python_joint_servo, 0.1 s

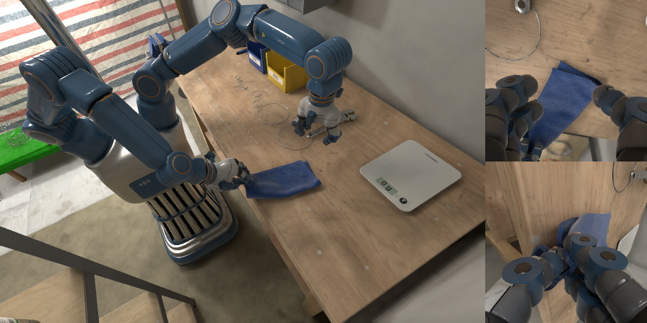R joints -51 62 -26 89 81 38 -113, 458 274 62, 7 71 -70, 7 69 72, 0, tips 0 -8 116, 17 7 119, -17 7 119. L joints 57 44 56 63 125 -86 10, 490 500 143, -1 0 -100, 95 31 -1, 50, tips 0 37 116, 15 -35 117, -15 -35 117. Torso joints 160. Camera 825 170 642, -58 18 -80, 47 87 -14
right.servo_j([-0.893, 1.089, -0.447, 1.555, 1.419, 0.671, -1.966])
right.gripper.move(0.000)
right.move_thumb(0.000, -0.008, 0.116)
right.move_index(0.017, 0.007, 0.119)
right.move_middle(-0.017, 0.007, 0.119)
left.servo_j([0.989, 0.766, 0.983, 1.101, 2.182, -1.509, 0.176])
left.gripper.move(0.050)
left.move_thumb(0.000, 0.037, 0.116)
left.move_index(0.015, -0.035, 0.117)
left.move_middle(-0.015, -0.035, 0.117)
torso.move(0.160)

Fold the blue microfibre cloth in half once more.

right.servo_j([-0.914, 1.072, -0.462, 1.538, 1.380, 0.681, -1.905])
right.move_thumb(0.000, 0.007, 0.106)
right.move_index(0.015, -0.004, 0.113)
right.move_middle(-0.015, -0.004, 0.113)
left.move_index(0.015, -0.036, 0.117)
left.move_middle(-0.015, -0.036, 0.118)
